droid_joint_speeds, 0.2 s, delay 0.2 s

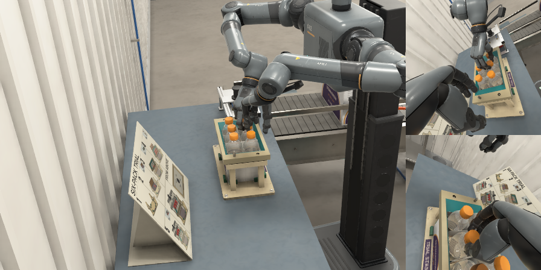R joints 66 60 -76 128 -129 53 -133, 391 7 985, 1 1 -100, 70 71 2, 21, tips 16 28 123, 25 66 125, 6 65 125, -13 42 57. L joints 8 97 -2 134 120 -57 -35, 421 218 1102, 0 -1 -100, -26 96 -1, 48, tips 17 -14 123, 26 -79 125, 6 -79 125, -13 -40 67. Torso joints 736. Base. Camera 864 1546 1877, -17 -85 -50, -97 24 -8

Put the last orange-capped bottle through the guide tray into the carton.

[0.00, 0.00, 0.00, 0.00, 0.00, 0.00, 0.00, 0.92, -0.019, -0.130, 0.045, 0.005, 0.075, 0.020, 0.000, 0.075, 0.030, 0.000, -0.008, 0.004, 0.00, 0.00, 0.00, 0.00, 0.00, 0.00, 0.00, 0.50, 0.000, 0.000, 0.000, 0.000, 0.000, 0.000, 0.000, 0.000, 0.000, 0.000, 0.000, 0.000, 0.000, 0.000, 0.000, 0.00]
